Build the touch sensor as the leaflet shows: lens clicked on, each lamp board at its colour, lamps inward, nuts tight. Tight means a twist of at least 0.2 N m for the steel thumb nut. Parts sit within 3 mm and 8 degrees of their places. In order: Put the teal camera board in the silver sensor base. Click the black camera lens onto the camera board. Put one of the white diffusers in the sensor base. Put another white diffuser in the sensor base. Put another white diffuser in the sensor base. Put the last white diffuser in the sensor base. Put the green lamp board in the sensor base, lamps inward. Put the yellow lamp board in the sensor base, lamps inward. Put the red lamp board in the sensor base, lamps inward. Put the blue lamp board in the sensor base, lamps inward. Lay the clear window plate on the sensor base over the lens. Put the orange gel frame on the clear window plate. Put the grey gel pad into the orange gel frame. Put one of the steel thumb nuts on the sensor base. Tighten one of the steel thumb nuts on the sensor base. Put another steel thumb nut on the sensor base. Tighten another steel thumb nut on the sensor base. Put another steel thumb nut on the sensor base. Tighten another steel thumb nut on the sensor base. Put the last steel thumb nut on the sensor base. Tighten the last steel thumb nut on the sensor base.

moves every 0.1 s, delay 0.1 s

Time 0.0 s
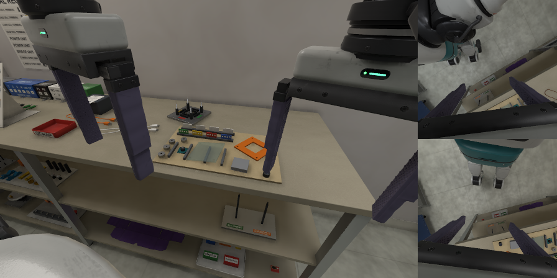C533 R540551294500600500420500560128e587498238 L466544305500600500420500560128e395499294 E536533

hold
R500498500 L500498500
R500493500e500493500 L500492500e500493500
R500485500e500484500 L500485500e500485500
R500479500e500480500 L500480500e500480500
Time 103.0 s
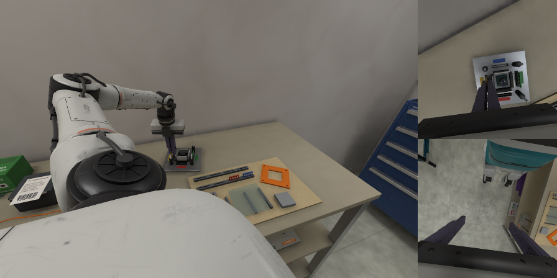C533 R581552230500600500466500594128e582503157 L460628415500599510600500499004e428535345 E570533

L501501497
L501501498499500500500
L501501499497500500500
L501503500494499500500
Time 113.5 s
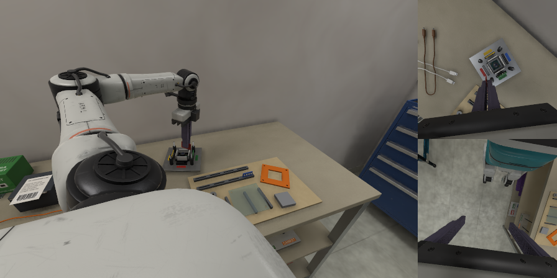C533 R581551230500600500466500594128e582503157 L477607401491600503536500593004e430534346 E570533

L489510506500482501500e502499501
L492513504501482501500e501502501
L494516503501483501500e502503502
L495526503500489500500
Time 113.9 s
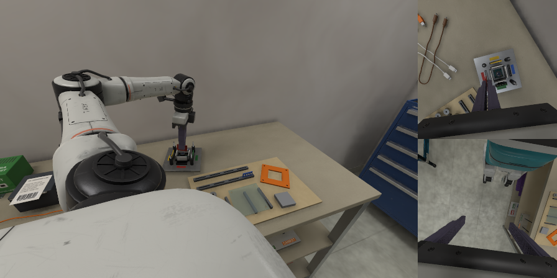C533 R581552230500600500466500594128e582503157 L473612403489599501508500600004e431535347 E570533

L497535502500496500500
L499530502
L499519500
L500509499
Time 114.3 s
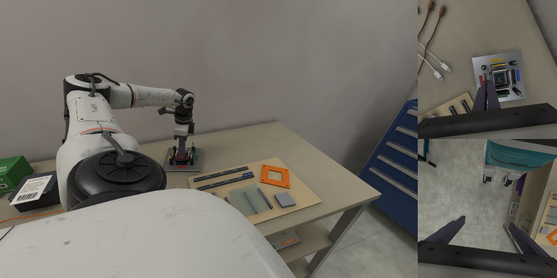C533 R581552230500600500466500594128e582503157 L472625404489599500502500600004e433536348 E570533

hold
hold
hold
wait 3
L499502499500499500500
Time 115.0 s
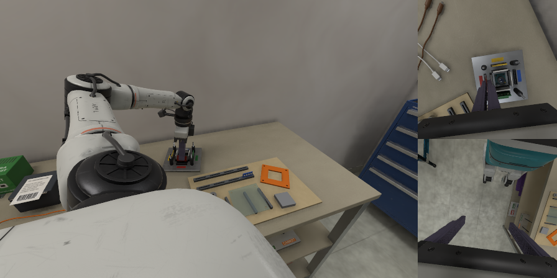C533 R581552230500600500466500594128e582503157 L472626404489599501502500600004e433536349 E570533

L498504497
L498505498
L498506499
L500504499
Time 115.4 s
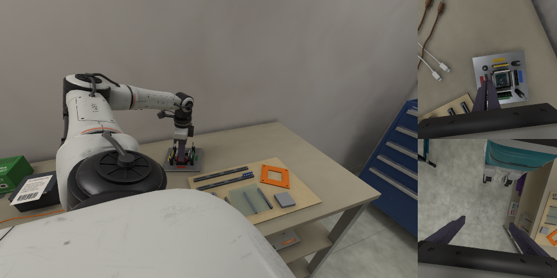C533 R581552230500600500466500594128e582503157 L471628403489599501501499600004e433536348 E570533

hold
L501500499
L502500500
L502501500499500498500
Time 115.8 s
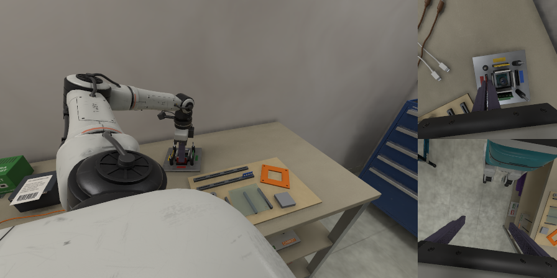C533 R581552230500600500466500594128e582503157 L472628403489599501501499600004e433536348 E570533

L501502500499500496500
L501503500500500495500
L500505500501500494500
L500508499500500494500
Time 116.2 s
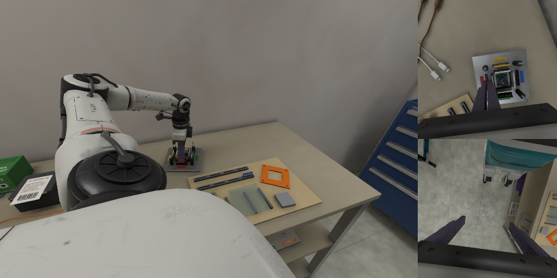C533 R581552230500600500466500594128e582503157 L472629403495600500501500600004e432536348 E570533

L500511499500500496500
hold
L500503499
L500503499499500500500
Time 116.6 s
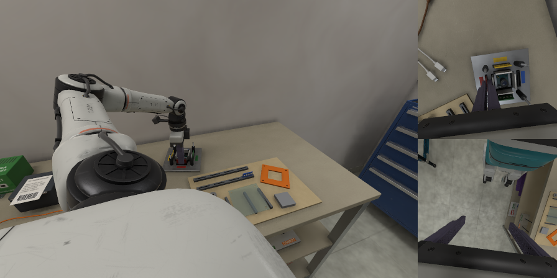C533 R581552230500600500466500594128e582503157 L471631403500600501500499600004e430536346 E570533

hold
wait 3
L500503499499500500515
L500503499499500500506
hold
